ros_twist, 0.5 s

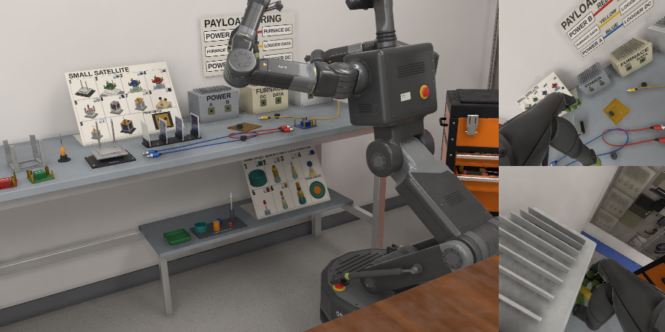R 637 -305 837, 20 1 -98, -13 -99 -4, 4, tips 17 32 107, 18 58 108, 6 45 62, -10 44 56, -22 42 51. L 453 299 1112, 0 0 -100, -100 1 0, 96, tips 15 12 123, 21 -106 124, 4 -106 125, -13 -107 122, -28 -104 102. Base. Camera -1069 1425 1341, 76 -56 -33, -60 -80 -4

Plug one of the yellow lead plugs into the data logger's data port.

right_twist: {linear: {x: 0.008, y: -0.001, z: 0.000}, angular: {x: 0.00, y: 0.00, z: 0.00}}
right_gripper: {position: 0.000}
right_thumb: {thumb_x: 0.001, thumb_y: 0.010, thumb_z: -0.006}
right_index: {index_x: 0.003, index_y: -0.009, index_z: -0.006}
right_middle: {middle_x: 0.000, middle_y: 0.000, middle_z: 0.000}
right_ring: {ring_x: 0.000, ring_y: 0.000, ring_z: 0.000}
right_little: {little_x: 0.000, little_y: 0.000, little_z: 0.000}
left_twist: {linear: {x: -0.001, y: 0.000, z: 0.000}, angular: {x: 0.00, y: 0.00, z: 0.00}}
left_gripper: {position: 0.096}
left_thumb: {thumb_x: 0.000, thumb_y: 0.000, thumb_z: 0.000}
left_index: {index_x: 0.000, index_y: 0.000, index_z: 0.000}
left_middle: {middle_x: 0.000, middle_y: 0.000, middle_z: 0.000}
left_ring: {ring_x: 0.000, ring_y: 0.000, ring_z: 0.000}
left_little: {little_x: 0.000, little_y: 0.000, little_z: 0.000}
cmd_vel: {linear: {x: 0.000, y: 0.000}, angular: {z: 0.000}}
